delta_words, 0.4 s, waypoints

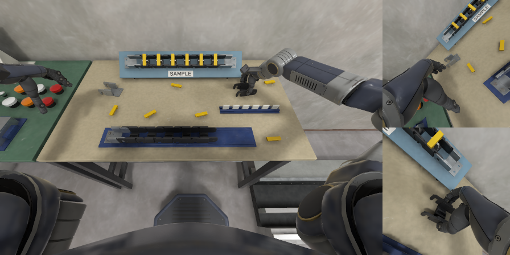R 266 494 536, 0 100 0, -9 0 100, 54, tips 15 11 124, 24 80 125, 6 80 126, -10 41 66, -21 40 59. L -437 343 333, 0 100 0, -18 0 -98, 96, tips 15 12 123, 21 -106 124, 4 -106 125, -13 -107 122, -28 -104 102. Base. Head 0 58. Camera 1375, 0 85 53, 100 0 0

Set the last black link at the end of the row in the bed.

R up 4 close 17t501522497i499490499m500490498r500500495l500500497 L right 0 B500500500 E499499
